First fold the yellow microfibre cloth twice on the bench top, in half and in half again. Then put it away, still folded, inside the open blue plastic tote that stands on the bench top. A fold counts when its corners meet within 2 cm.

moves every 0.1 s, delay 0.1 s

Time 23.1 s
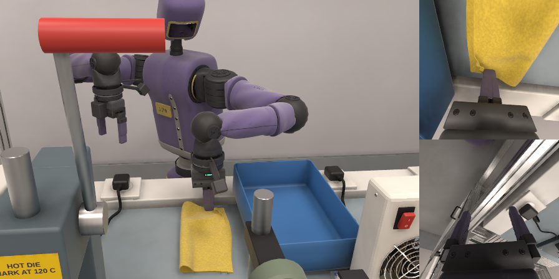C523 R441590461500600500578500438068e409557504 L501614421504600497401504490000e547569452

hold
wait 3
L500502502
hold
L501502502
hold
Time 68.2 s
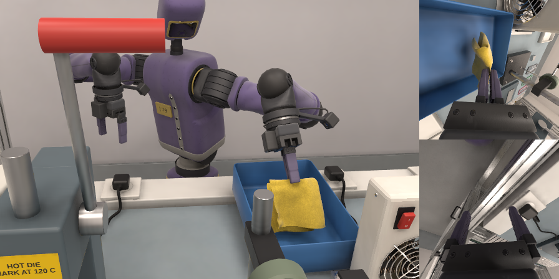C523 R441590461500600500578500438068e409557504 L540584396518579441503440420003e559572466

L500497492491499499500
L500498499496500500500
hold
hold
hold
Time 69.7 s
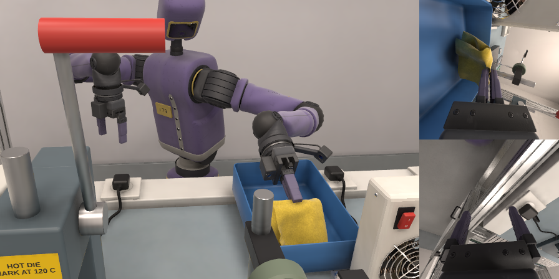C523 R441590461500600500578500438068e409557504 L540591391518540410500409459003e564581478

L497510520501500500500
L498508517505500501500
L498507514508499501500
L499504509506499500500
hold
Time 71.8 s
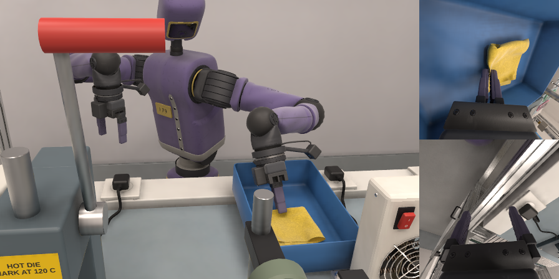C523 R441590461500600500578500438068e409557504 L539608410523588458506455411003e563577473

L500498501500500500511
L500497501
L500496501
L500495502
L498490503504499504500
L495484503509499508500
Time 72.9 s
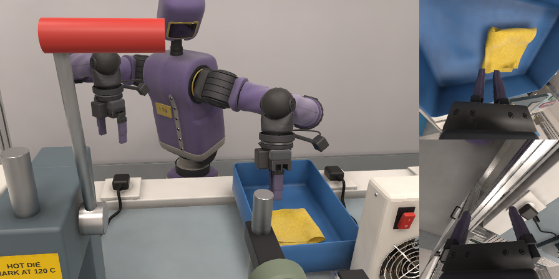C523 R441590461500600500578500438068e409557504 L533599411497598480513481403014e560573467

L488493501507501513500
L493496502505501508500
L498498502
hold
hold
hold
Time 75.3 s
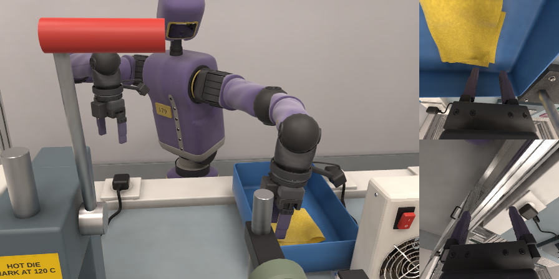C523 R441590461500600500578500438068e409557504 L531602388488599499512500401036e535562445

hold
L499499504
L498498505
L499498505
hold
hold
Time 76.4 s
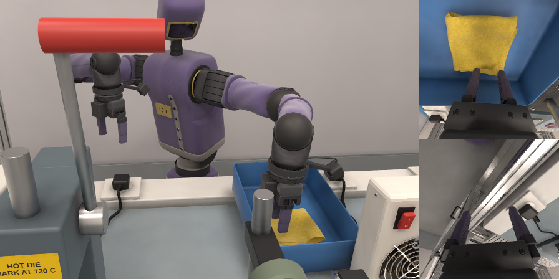C523 R441590461500600500578500438068e409557504 L535605396501600503513503401029e545564451

L504509512505500493500
L502509508
L501508504
L503504503
L506500503500500500497
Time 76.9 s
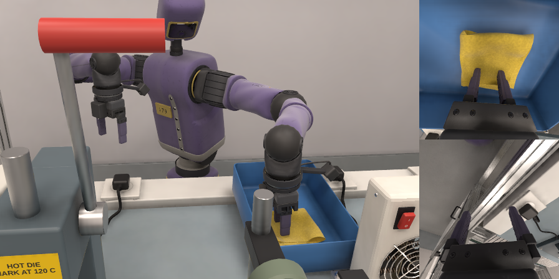C523 R441590461500600500578500438068e409557504 L537611400509599508513507401029e546566452

L509500503500500499496
L511500503500500499508
L511500503
L510499503500500500503
L506495503
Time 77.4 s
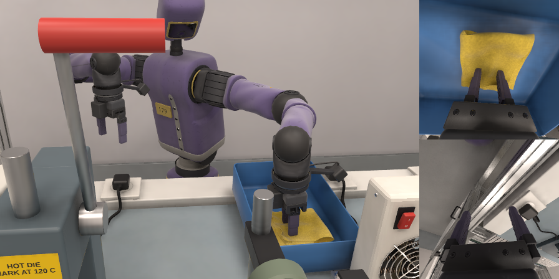C523 R441590461500600500578500438068e409557504 L542611401510599509513507401028e547566452

L502490502499502500500
L499484498496513501500
L497481495494524503500
L497484493493529503500
L497488493494531502500
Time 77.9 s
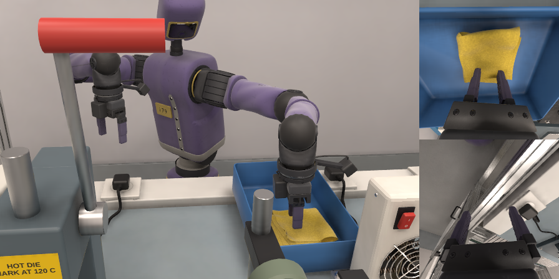C523 R441590461500600500578500438068e409557504 L542604398508600500488501401028e549565454

L497493494495531501500
L497497494496531501500
L496499494497532500500
L496499495497532500500
L497499495497531499500
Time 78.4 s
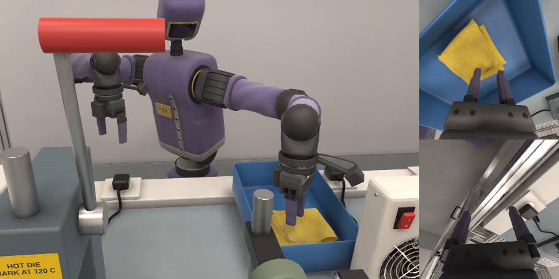C523 R441590461500600500578500438068e409557504 L541602394503599490434494425028e549565454

L497500495497531499500
L496501496497532498500
L496502496497532497500
L497502496498531497500
L497503496498531497500
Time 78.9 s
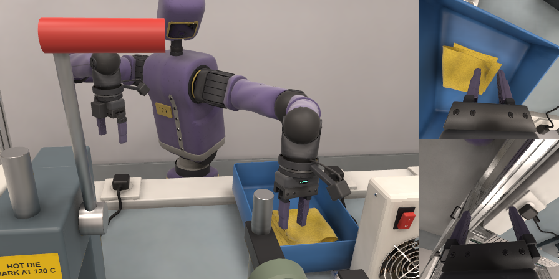C523 R441590461500600500578500438068e409557504 L539603390498599485403495476028e547565453

L496504497498531496500
L496504498498529496500
L498502500498518497500
L499499501499506499500
L500498502500501500500
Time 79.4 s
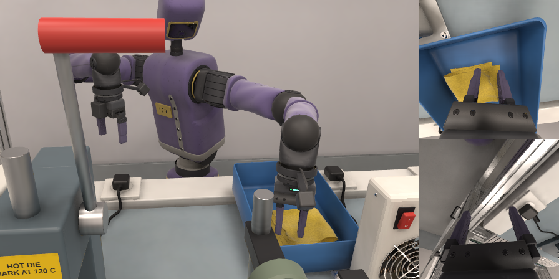C523 R441590461500600500578500438068e409557504 L538605388497598483402501522028e546566452

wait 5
L500499502
hold
hold
L496505499502498500503
L494511496503497499500
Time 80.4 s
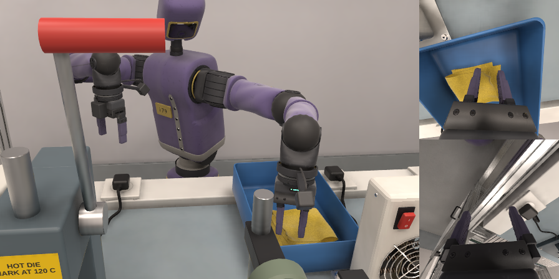C523 R441590461500600500578500438068e409557504 L538605388497599484402500522028e545565451

L495512498502498499500
L498511501
L500509503500499500500
L500506503
L499503502
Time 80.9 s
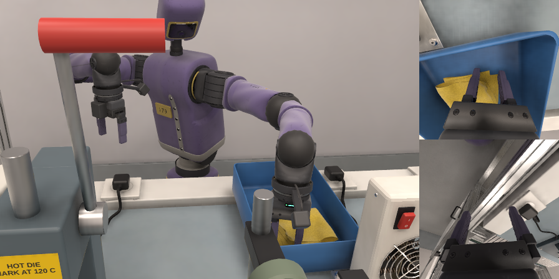C523 R441590461500600500578500438068e409557504 L536612386498599487402500518031e543566449

hold
L500502502
hold
L500502502500500500497
L498501502
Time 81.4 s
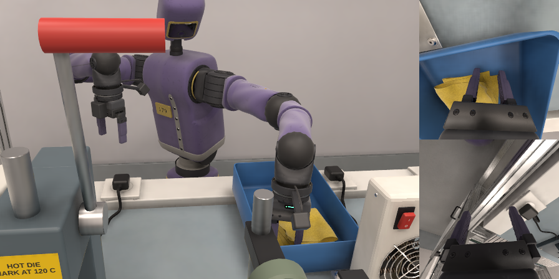C523 R441590461500600500578500438068e409557504 L536612386498599486402500518030e542566449

L497501503500500499500
L496501503499500499497
L496501503
L496501503500500500497
L496501503
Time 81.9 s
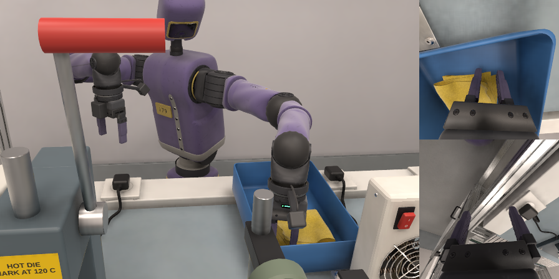C523 R441590461500600500578500438068e409557504 L534612386499599486402502518022e543566449

L497501503500500500497
L498501503
L498501502500500500497
hold
L499501503500500500497
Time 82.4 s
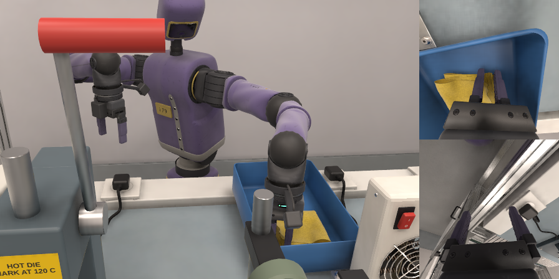C523 R441590461500600500578500438068e409557504 L533612387499599486402502518017e543566449

L500501503
L500501502500500500497
hold
hold
L500496503
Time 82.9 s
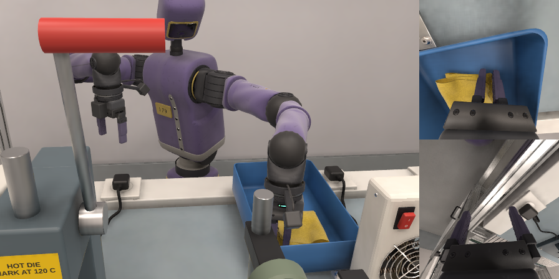C523 R441590461500600500578500438068e409557504 L533612387499599486402502518011e543566449

L500489503
L500483505499498501500
L501480508498496502503
L502484511498496502500
L501491511498496500500
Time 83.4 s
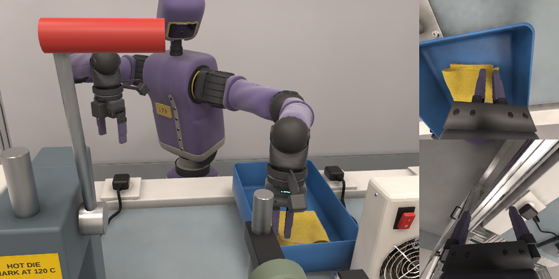C523 R441590461500600500578500438068e409557504 L534604389498599484401500514014e546566452

L500495507
L500498504
hold
hold
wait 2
L509500496503500501527
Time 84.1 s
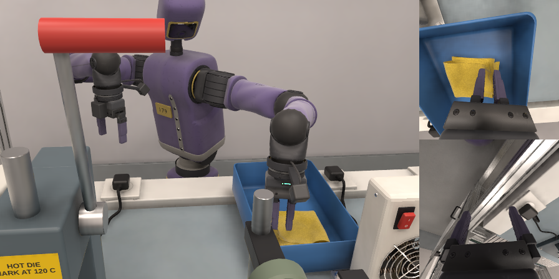C523 R441590461500600500578500438068e409557504 L534604390499599483401501512014e548566453

L519502491506500501500
L520505491506501501500
L518506494504501501500
L512505499503500500500
L505502503
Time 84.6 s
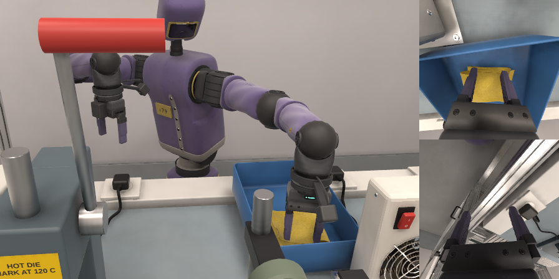C523 R441590460500600500578500438068e408557504 L544606385496600493401497512041e533564444

L500500504
hold
hold
hold
hold
L501503503495500501500
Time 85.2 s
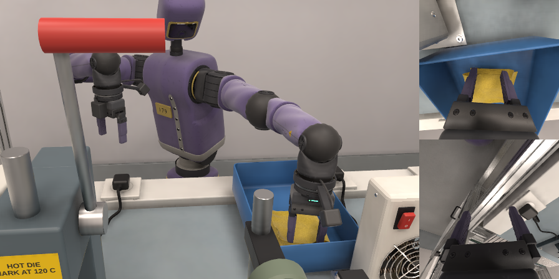C523 R441590461500600500578500438068e409557504 L544607385497600493401498512041e531563443

L502506503490501502500
L502508505492501502500
L501509505
L499508503
L498506503
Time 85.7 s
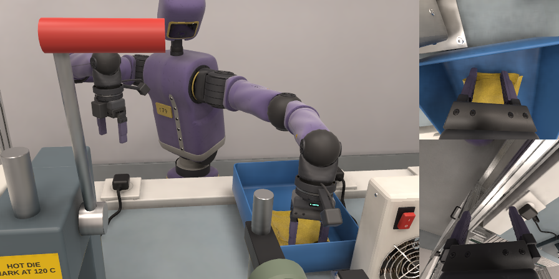C523 R441590461500600500578500438068e408557504 L545612385495598483401497513041e544567450

L499503503
hold
L500502503500500500500
hold
L500502503500500500516
hold
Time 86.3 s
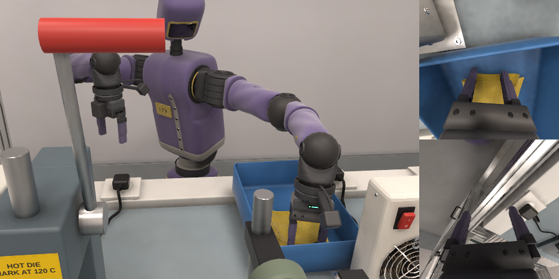C523 R441590461500600500578500438068e409557504 L545612385494598483401496513041e544567450

hold
hold
hold
hold
L500496502
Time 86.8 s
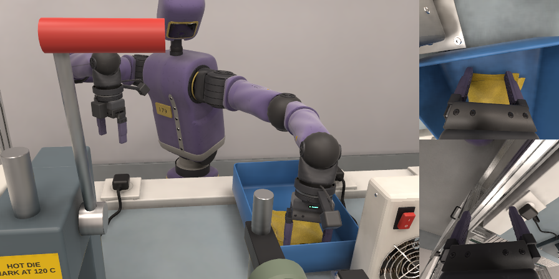C523 R441590461500600500578500438068e409557504 L545612385494598483401496513056e544567450

L499488502
L494481505
L488478509
L484484513500498499500
L481492515500497498500
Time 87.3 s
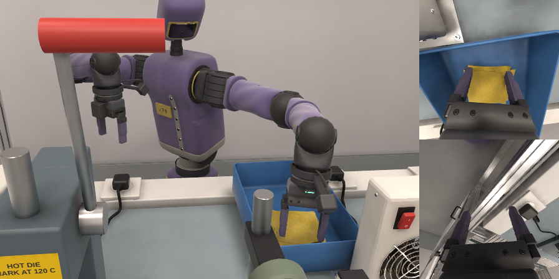C523 R441590461500600500578500438068e408557504 L541604388495598483401497512057e546566452

L483497514500497498500
L487499511500498499500
L493499507
L497499504500499500500
L499499502
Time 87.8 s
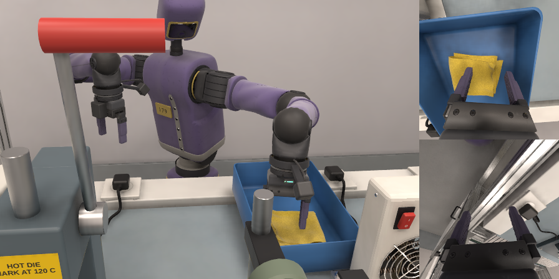C523 R441590461500600500578500438068e409557504 L535603392498598482400500509057e550566455

hold
L501500503501499500497
L508504506502495500496
L515508509503492500500
L513512508503493500497
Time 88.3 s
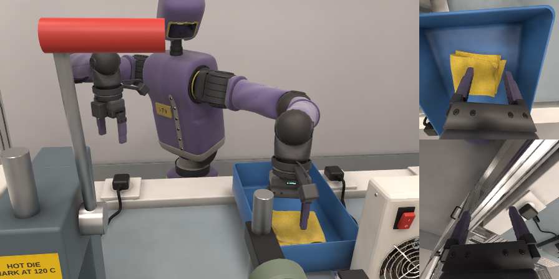C523 R441590461500600500578500438068e409557504 L539605393499599485400499502053e551567456

L507515505502496499500
L502513503500498499497
L500509503500500500500
L500504503500500500497
L500503502500500500500
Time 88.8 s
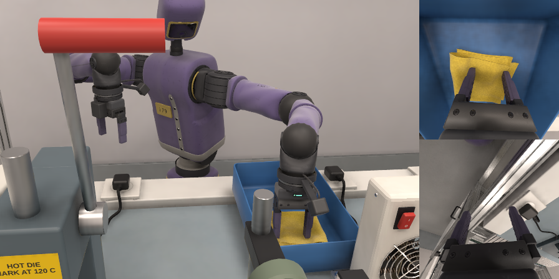C523 R441590461500600500578500438068e409557504 L540611394500599486400500498044e551568456

L500503502500500500497
hold
L501503502500500499497
hold
L501502501500500499497
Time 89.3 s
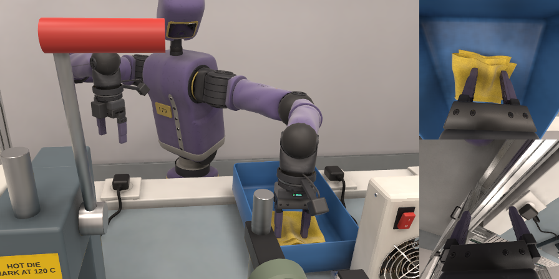C523 R441590461500600500578500438068e409557504 L540611394499599486400499498039e551568456

hold
L501503502500500499497
hold
L501502502500500499497
hold
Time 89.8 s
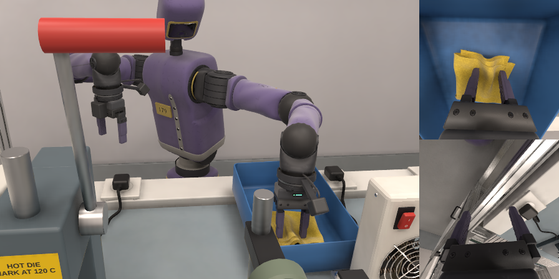C523 R441590461500600500578500438068e409557504 L540611394500599486400499498031e551568456

L501503502501500499497
hold
L501502502500501499497
hold
L501503502500500499497
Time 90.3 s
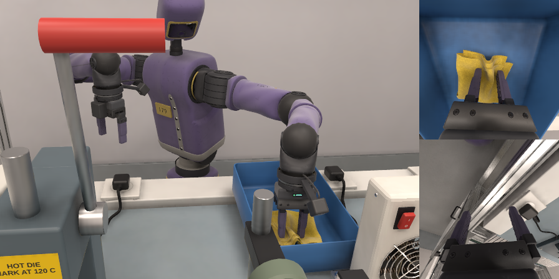C523 R441590461500600500578500438068e409557504 L540611394500599486400499498026e551568456

hold
L501502501500500499497
hold
L501503502500500500497
hold
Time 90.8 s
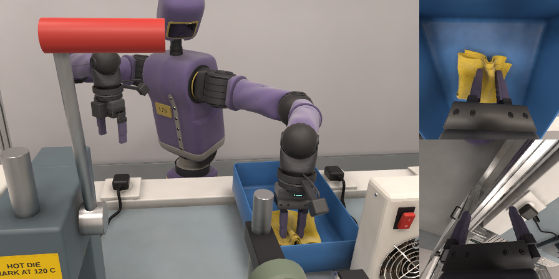C523 R441590461500600500578500438068e409557504 L540611394499599486400499498019e551568456

L500502502500500499497
hold
L501503502500500499497
hold
L501502502500500499497
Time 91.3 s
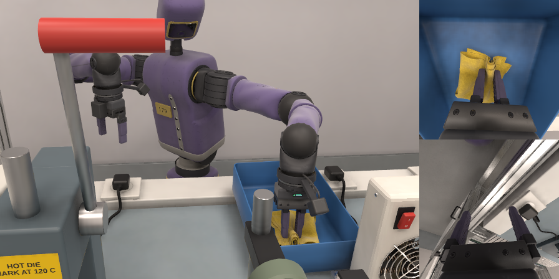C523 R441590461500600500578500438068e409557504 L540611394500599486400500498014e551568456

hold
L500503501500500500497
hold
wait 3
L501501502
L501493502
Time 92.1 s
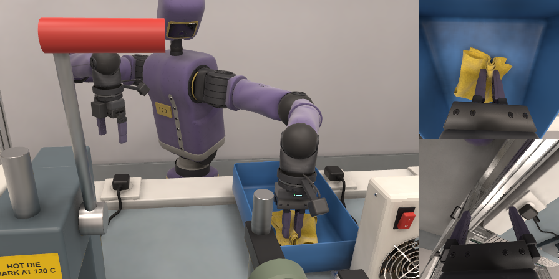C523 R441590461500600500578500438068e409557504 L540611394500599486400499498010e551568456

L500484501500500499497
L499476502
L498473503
L498475502
L498479501
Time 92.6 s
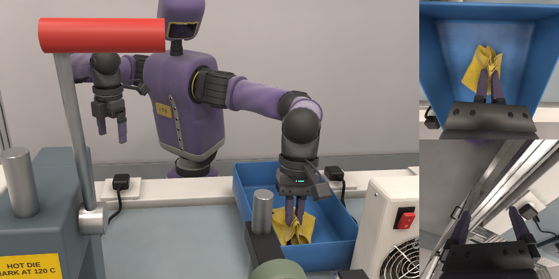C523 R441590461500600500578500438068e409557504 L540601394500599486400500498007e550566455

L498483501
L498487502
L499493503
L500497502
hold
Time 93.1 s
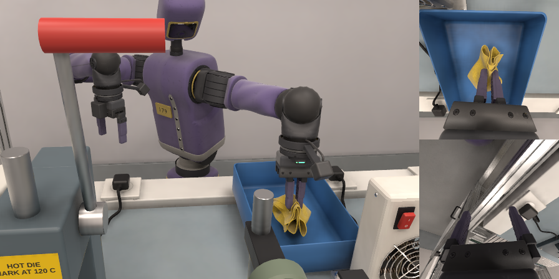C523 R441590461500600500578500438068e409557504 L540594394501599487400500498007e548565454

hold
hold
hold
hold
L498488503499500500500
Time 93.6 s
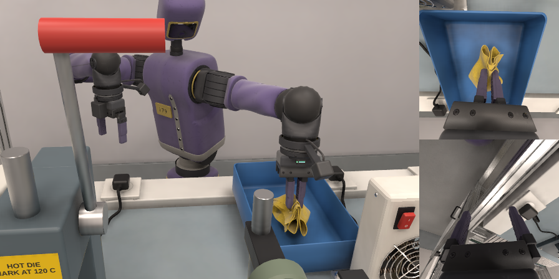C523 R441590461500600500578500438068e409557504 L540594394501599487400500498007e548565454

L495476503497499500500
L489467504496498500500
L482465505495497500500
L472470505493498500500
L464478506492500499500e493493496
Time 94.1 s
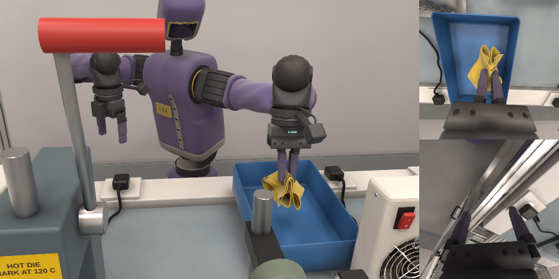C523 R441590461500600500578500438068e409557504 L532579395501598478400500494007e546561452

L459485507493500499500e493492497
L458492506493500500500e492495495
L457500505492500500500
L457507505492500500500
L458514505493501500500
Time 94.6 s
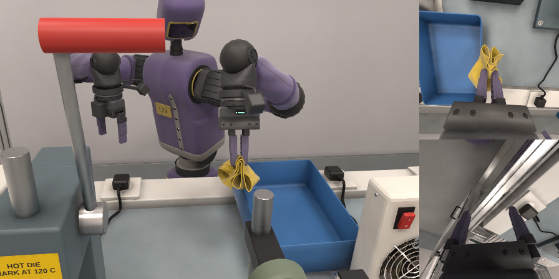C523 R441590461500600500578500438068e409557504 L509576398503593463400501494007e543559450

L461519504494501501500
L465525504496500501500
L470531503497500501500
L478535499
L486536494
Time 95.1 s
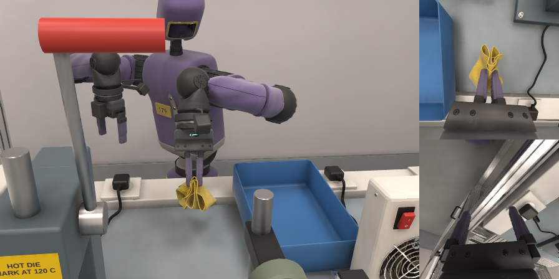C523 R441590461500600500578500438068e409557504 L492591398503590457400500494007e538562447

L491534490
L494530488
L498525487501500500500
L500520486502500500500
L500516487504500501500
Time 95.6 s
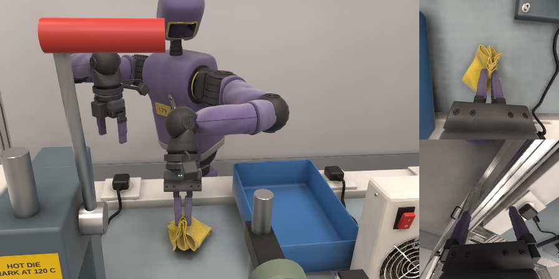C523 R441590461500600500578500438068e409557504 L489606391503591459400500494007e533566444

L500513489506501501500
L501510492507501500500
L501506495507500500500
L501503498
L501501501501500501500
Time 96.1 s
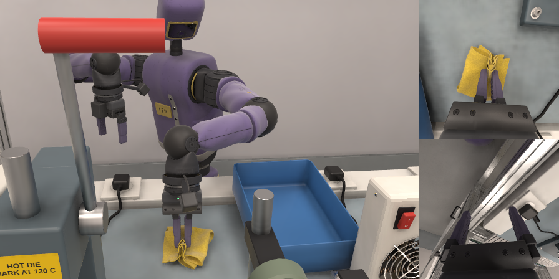C523 R441590460500600500578500438068e409557504 L489611386502595469400500495007e527567442

hold
L500499502
hold
L500502500505500500500
L500504499510500500500
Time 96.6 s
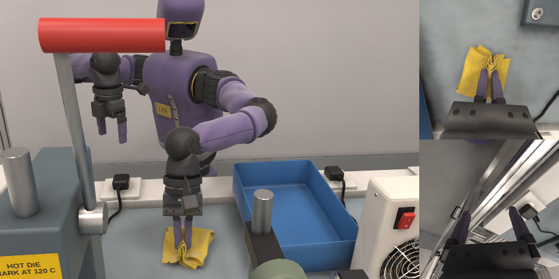C523 R441590461500600500578500438068e409557504 L489612385501596473400500495007e526567442

L500505500511500501500
L500505502510500501500
hold
hold
L500502502
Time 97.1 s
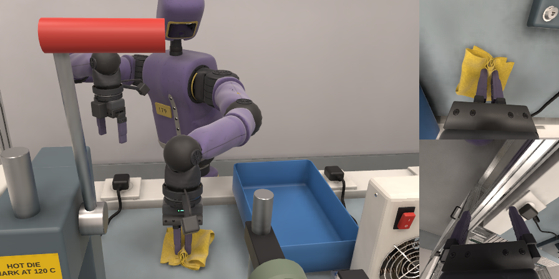C523 R441590461500600500578500438068e409557504 L489614385500599486400499495007e519568440

hold
hold
L500502502501500499537
hold
L500502503500500500500
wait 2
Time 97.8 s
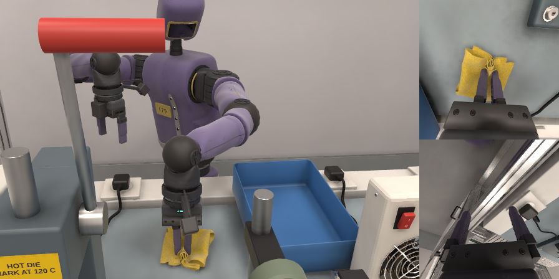C523 R441590461500600500578500438068e409557504 L489614385501599487400500495007e518568440

hold
L501501502
hold
L500499502
L500493502
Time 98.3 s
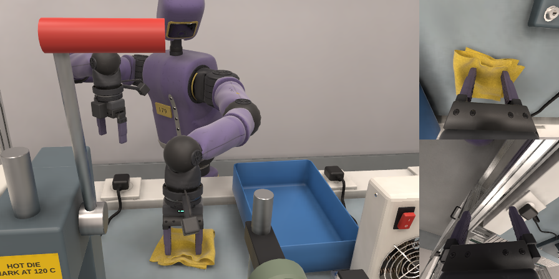C523 R441590461500600500578500438068e409557504 L489614385500599487400500495044e518568440

L499487502
L495481501498500500500
L492481499497500500500
L491486498497500499500
L492492498
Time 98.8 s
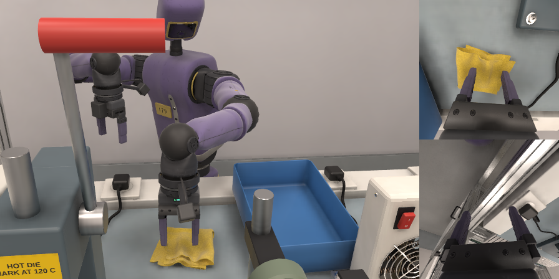C523 R441590461500600500578500438068e409557504 L487607384501599485400500495044e515564440

L496496500499500500500
hold
hold
hold
hold
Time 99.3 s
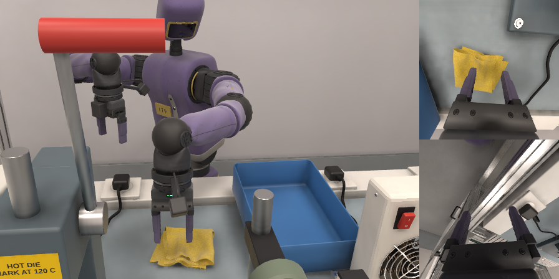C523 R441590461500600500578500438068e409557504 L485605383501599483400500495044e514564440

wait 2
L498500501497506501479
L495500499495513501500
L494500499494515501500
L494501498494515501500
L494501498494515501500e501500500
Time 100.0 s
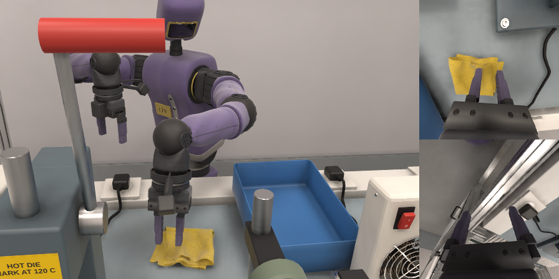C523 R441590461500600500578500438068e409557504 L483606381495597476401499516023e517565440

L494501498494515501500
L494501498494515501500
L494503498494514501500
L494505498494514501500
L493508498495514501500
